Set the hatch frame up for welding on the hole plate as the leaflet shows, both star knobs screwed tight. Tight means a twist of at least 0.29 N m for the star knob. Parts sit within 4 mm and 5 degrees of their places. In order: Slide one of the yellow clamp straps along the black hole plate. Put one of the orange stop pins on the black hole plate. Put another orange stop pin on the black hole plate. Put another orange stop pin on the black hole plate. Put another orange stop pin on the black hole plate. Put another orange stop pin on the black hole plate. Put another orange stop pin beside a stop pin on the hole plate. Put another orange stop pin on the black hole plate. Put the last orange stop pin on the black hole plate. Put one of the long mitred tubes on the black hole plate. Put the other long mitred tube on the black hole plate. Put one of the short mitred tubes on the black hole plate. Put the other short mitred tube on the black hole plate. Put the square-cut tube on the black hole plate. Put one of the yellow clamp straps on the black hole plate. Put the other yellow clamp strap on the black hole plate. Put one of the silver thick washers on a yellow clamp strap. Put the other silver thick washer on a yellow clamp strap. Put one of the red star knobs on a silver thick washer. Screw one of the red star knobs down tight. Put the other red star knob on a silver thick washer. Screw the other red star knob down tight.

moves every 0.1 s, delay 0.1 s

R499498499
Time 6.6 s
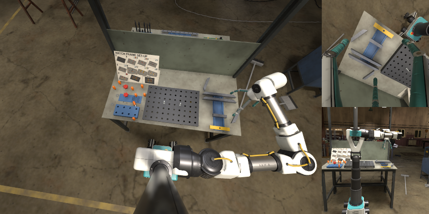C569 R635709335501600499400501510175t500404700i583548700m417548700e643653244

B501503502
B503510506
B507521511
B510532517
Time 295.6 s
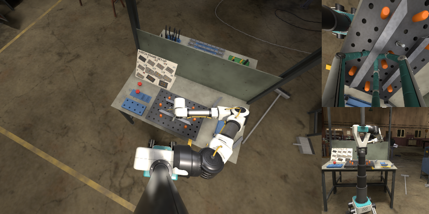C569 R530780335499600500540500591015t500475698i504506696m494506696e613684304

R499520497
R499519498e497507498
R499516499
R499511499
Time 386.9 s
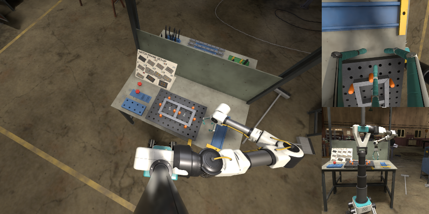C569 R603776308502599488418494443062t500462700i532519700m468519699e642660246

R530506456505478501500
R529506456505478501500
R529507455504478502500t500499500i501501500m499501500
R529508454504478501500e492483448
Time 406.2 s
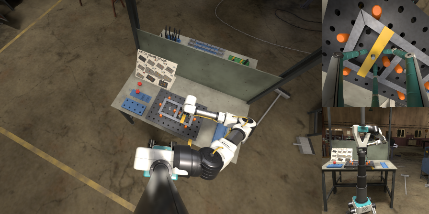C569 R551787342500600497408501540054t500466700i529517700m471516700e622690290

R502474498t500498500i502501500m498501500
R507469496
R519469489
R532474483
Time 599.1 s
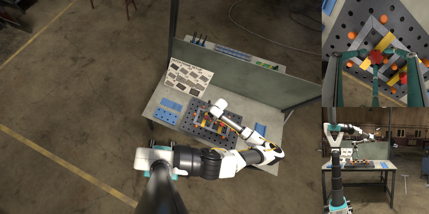C569 R600778331500600501597500474061t500463699i532519699m468518699e638680253

R498498500500462500500
R498499499500450500500
R498499499500440500500
R499499499500434500500
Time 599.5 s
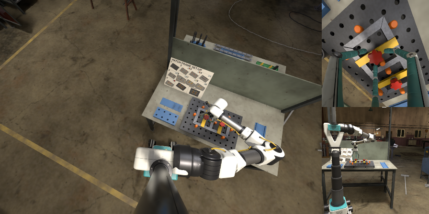C569 R600778331500600501598500519061t500463699i532519699m468519699e638680253

R499499499500431500500
R499498499500430499500
R499499499500430499500
R499499499500430499500e502493502
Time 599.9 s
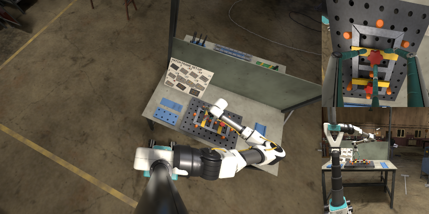C569 R600778332499600501565500576061t500463699i532519699m468519699e639679253

R499499499500430500500
R499498499500429500500
R499499499499429500500
R499499499500430499500
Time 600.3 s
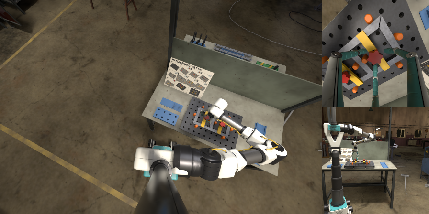C569 R600778332499600500481500598061t500463699i532519699m468519699e639677254

R499499499500430499500
R499499500500430499500
R499498499500430499500
R499499499500430499500
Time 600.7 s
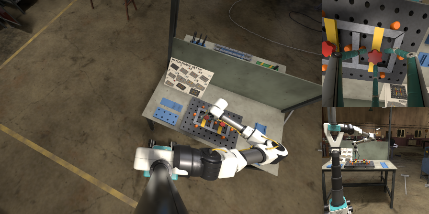C569 R599778332500600500423500564061t500463699i532519699m468519699e639676254

R499498499500429500500
R499498499499429500500e501493502
R499499499499429499500
R498499499500430499500
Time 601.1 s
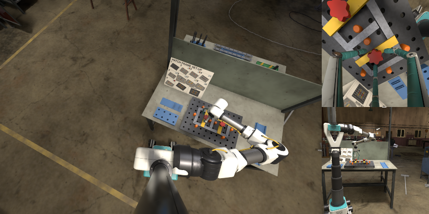C569 R599778332501600500401501490061t500463699i532519699m468519699e639675255

R498500499500430500500
R499499499500430500500
R499499499500430500500
R498498499500434499500
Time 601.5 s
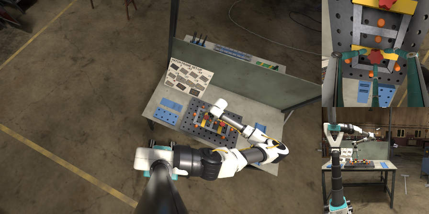C569 R599779332501600500438501422061t500463699i532519699m468519699e639675255

R498498499500439499500t500501500m501499500
R498498499500450500500t500502500i498499500m502498500
R499498499500461500500t500508498i490494498m509494498
R499498499500475500500t500502500i498499500m501499500
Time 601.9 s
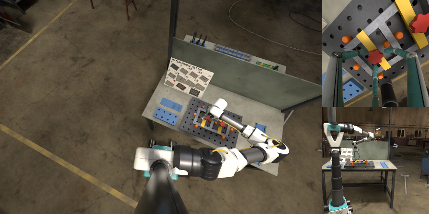C569 R599778331501600501503501400060t500464699i532519699m469518699e639674256

hold
hold
R499499499500498500500t500500501i500500501m500500501
Rm501500500
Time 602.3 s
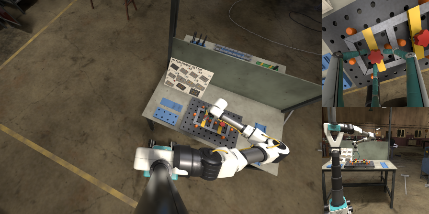C569 R599778331501600501524501403055t500466699i529517699m471517699e640674256

Rt500506499i492495499m508496499
Rt500504500i497498500m503499500
Rt500506499i494496499m506497499
Rt500500501i501500500m499501500
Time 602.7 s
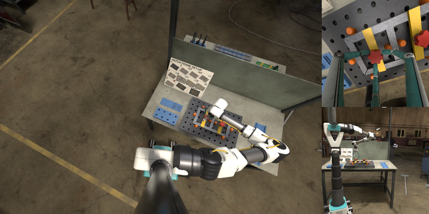C569 R599778331501600501525501403045t500471699i525514699m476514699e640674256

Rt500501500i499500500m500500501
Rt500504500i500501500m503498501
Rt500506499
Rt500501500m505497500
Rt500505499i494496499m507496498
Rt500512497i484490496m516491495
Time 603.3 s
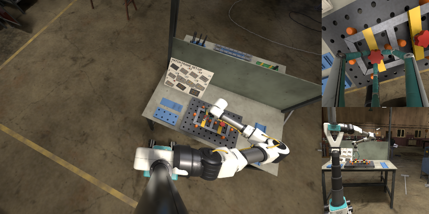C569 R599778331501600501525501403041t500474700i524514699m478513700e640674256

Rt500520494i476486492m524486491
hold
Rt500513496i484491495m517490494
Ri484490495
hold
Rt500515496i482489494m519488493
Rt500517495i479488493m521487492
Rt500519495i477486492m524486491
Ri476486492
R498498499500502500500
R499499499500508500500t500518495i477487492m523486491
R499499499500517500500t500513497i484491495m516490494
R499499499501528500500m516489494
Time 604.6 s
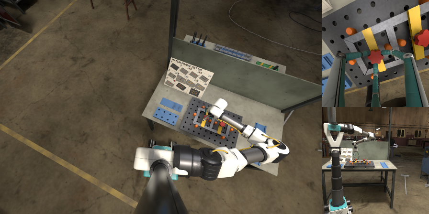C569 R599778331501600501522501403038t500475699i523513699m479513699e639674256

R499500499501539500500t500514496i481490494m518488493
R499500499500549500500t500517495i479488493m521486492
R499500499500556500500t500519494i476487491m523485491
R498500499500560500500
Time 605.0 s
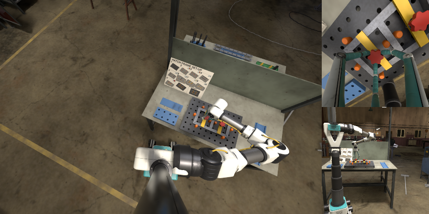C569 R599779332501600501484501401039t500475699i523513699m479513699e640674255

R498500499500562500500
R498499499500562500500
R498499499500562500500
R498499499501562500500
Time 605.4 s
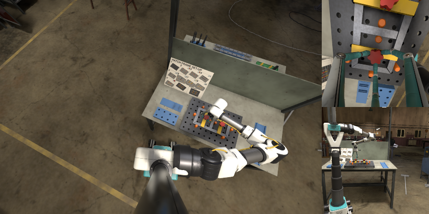C569 R599779332501600500425501433038t500474699i523513699m479512699e639676255

R498500498501562500500
R498499498501562500500
R498499499500562501500
R498499499500562501500
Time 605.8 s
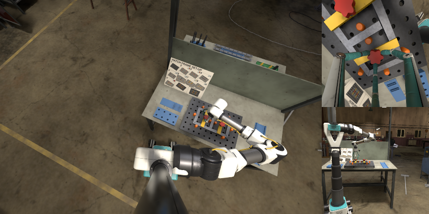C569 R599779332501600500400501497038t500474699i523513699m478512699e639677254

R498500499500563501500
R498499499500563500500
R497499499500562500500
R497499499500562500500
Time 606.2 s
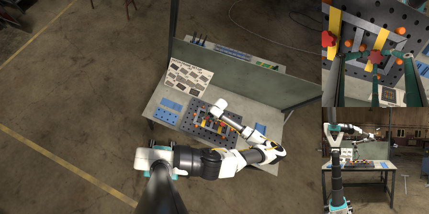C569 R600779332500600499428501569038t500474699i523513699m478512699e638679254

R497500499501562500500
R497499499501562500500
R497499499501562500500
R497499500501562501500
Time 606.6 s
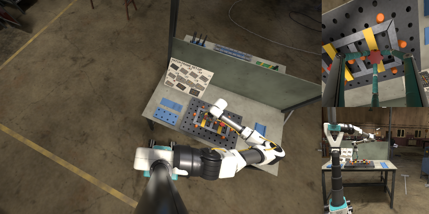C569 R600779332500600500480500598038t500475699i522513698m478512699e638680253

R497499500501562501500
R497499500500562501500
R498499500500562500500
R498499500500563500500
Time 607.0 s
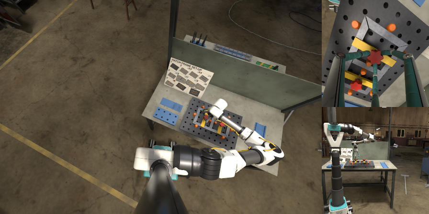C569 R600779332499600500555500583038t500475698i522514699m477512699e637682252

R498499500501563500500
R498499500501562500500
R498499500501558500500
R498499500500554500500t500518495i478486492m525485491
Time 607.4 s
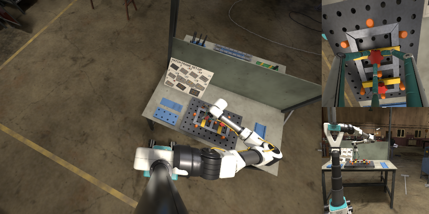C569 R600779331500600501593500536038t500475698i522514699m478513699e637683252

R498499500500545500500
R498500500500535500500
R498500500501522500500
hold
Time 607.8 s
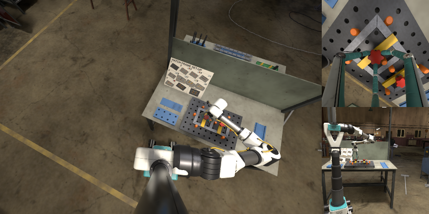C569 R599779331500600501599500483038t500475698i523514699m478513699e637685251

hold
hold
R499499500500500500500
hold
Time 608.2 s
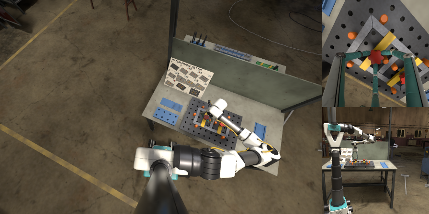C569 R599779331500600501596500473038t500475698i523514699m478513699e637685251

hold
Rt500510498i487492497m514491496
Rt500501500i499499500m501499500
Rt500499500i501500500m499500500
Rt500499500i501501500m499501500
Rt500498500i501501500m499501500
Rt500498500i502501500m499501500
Rt500491500i507504500m492504500
Ri507503500m491505499
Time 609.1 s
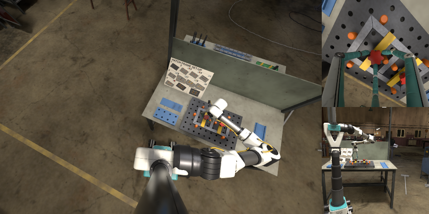C569 R599779331500600501596500473046t500472699i526515699m475515700e637685251

Rt500493501m494503500
hold
R499498499500497500500
R499497499500489500500
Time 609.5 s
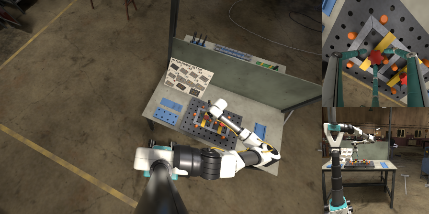C569 R600779331500600501597500474061t500463700i532518699m467519700e637685251

R499497499500478500500
R499497499500466500500
R499498499500454500500
R499498499500443499500
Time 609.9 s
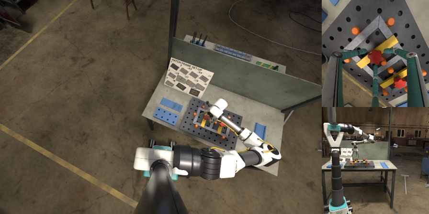C569 R600779331499600501600500506061t500463700i532518699m468519700e637684251

R499498499500435499500
R499499499500432499500
R498499499500430500500
R498499499500430500500
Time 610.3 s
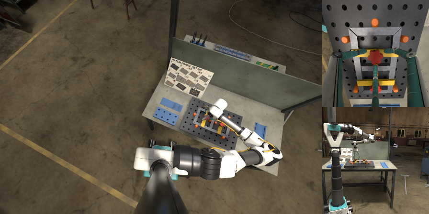C569 R600779331500600501576500565061t500463700i532518699m468519700e638683251

R498499499500430500500
R499499499499430499500
R499498499499430499500
R499498499499429499500
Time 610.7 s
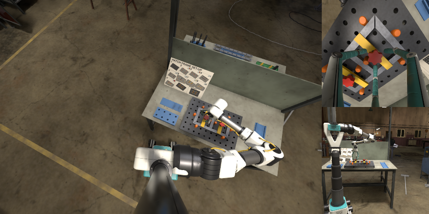C569 R600779332500600500507500600061t500463700i532518699m468519700e638682252

R499498499500429500500
R499499499500430500500e503491502
R499500499500430500500
R498499500500430500500
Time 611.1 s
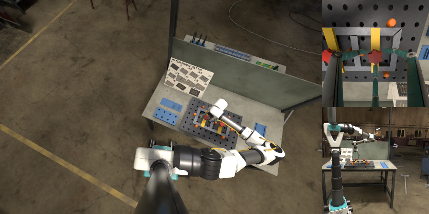C569 R600778332500600500434500575061t500463700i532518699m468519700e638680253

R498499500500430499500
R499499499500430499500
R499499499500429499500
R499498499500429500500
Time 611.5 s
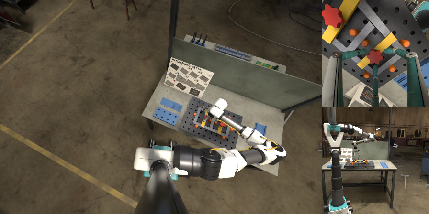C569 R599778332501600500400501506061t500463700i532518699m468519700e639678253

R499498499500429500500
R499498499500430499500
R499499499500430499500
R499499499500430499500
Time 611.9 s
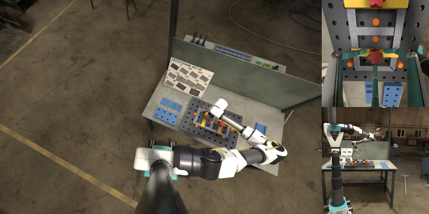C569 R599778332501600500426501433061t500463700i532518699m468519700e639677254

R499499499500432500500
R499498499500437500500
R499498499500446500500t500502499i499499500m502499499
R499499500500458499500t500508498i491495498m510494498
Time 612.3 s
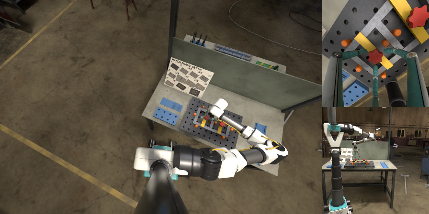C569 R599778331501600501492501400061t500463700i532518699m468519700e639676254

R498499500500471499500t500501500i499499500m502499500e500495502
R498499500500484500500t500508499i490495498m510494498
R499498500500493500500t500497501i503502501m496502501
R499499499i503502501
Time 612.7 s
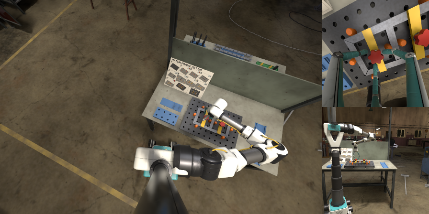C569 R599779331501600501524501403045t500470698i525514698m476514698e639676255

Rt500498501i502501501m498501501
Rt500507499i493496499m508495499
Rt500501500i499500500m501500500
Rt500502500i498499500m502499500
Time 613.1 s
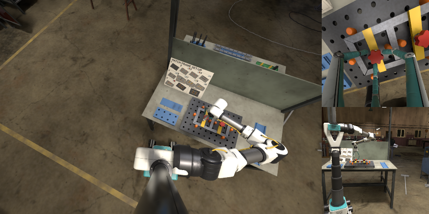C569 R599779331501600501525501403044t500471699i525514699m476514699e639676255

Rt500505499i492496498m507496498
Rt500515497i483490496m517490496
Rt500519495i477486493m523487493
Ri477487493m522487493
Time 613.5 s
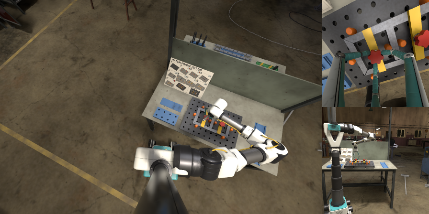C569 R599779331501600501524501403039t500475698i523513699m478513698e639676255

Rm522488492
Rt500515496
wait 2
R498499499500503500500
R498499499500509500500
R498499499500519500500
R499500499500530500500
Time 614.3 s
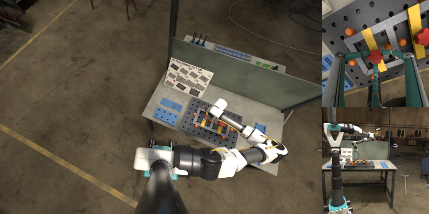C569 R599779332501600501519501402039t500475698i524513699m478513698e639676255

R499500499500541500500t500514496i476489492
R499500499500551500500
R499500499500557500500
R498500499501560500500
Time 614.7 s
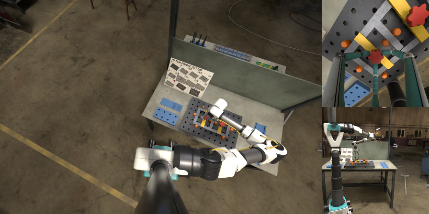C569 R599779332501600500473501404039t500475698i524513699m478513698e639677255

R498500499501561500500
R498500499500562500500
R498500499500562501500
R498499499500562501500
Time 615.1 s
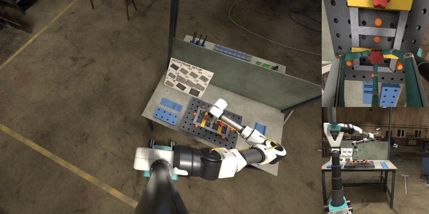C569 R599779332501600500413501450039t500475698i524513698m478513698e639678254

R498499499500562500500
R498499499500563500500i476490492m520488493
R497500499500563500500
R497499499501562500500
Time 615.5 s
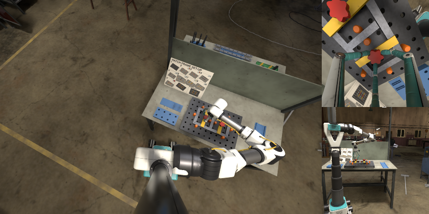C569 R599779332501600499402501518039t500474698i523513698m478512698e638680254

R497499499501562500500
R498499499501562500500
R498499500501562501500
R498499500500562501500
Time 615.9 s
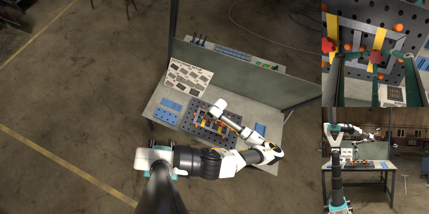C569 R600779332500600500436501577039t500474698i522513698m477512698e638681253

R498499500500562501500i478491493m522490493
R497499500500562500500
R497499500501563500500
R497499500501563500500
